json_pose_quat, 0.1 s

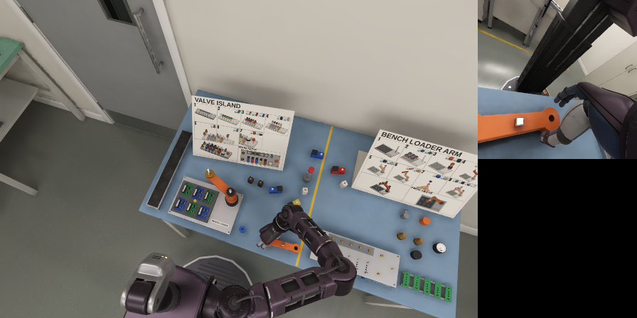R 322 -217 856, 0 0 -100, -78 63 0, 56, tips 13 5 104, 20 73 105, 5 74 105, -8 34 56, -18 33 50. Base. Camera 118 -193 2076, 38 15 -91, 29 -96 -3
{"arm": {"position": [0.322, -0.217, 0.856], "rotation": [0.000, -0.429, 0.903, 0.000], "gripper": 0.056, "thumb": [0.013, 0.005, 0.104], "index": [0.020, 0.073, 0.105], "middle": [0.005, 0.074, 0.105], "ring": [-0.008, 0.034, 0.056], "little": [-0.018, 0.033, 0.050]}, "base": [0.000, 0.000, 0.000]}

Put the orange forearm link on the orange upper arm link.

{"arm": {"position": [0.323, -0.217, 0.839], "rotation": [0.002, -0.429, 0.903, 0.000], "gripper": 0.055, "middle": [0.005, 0.073, 0.105], "little": [-0.018, 0.033, 0.051]}}
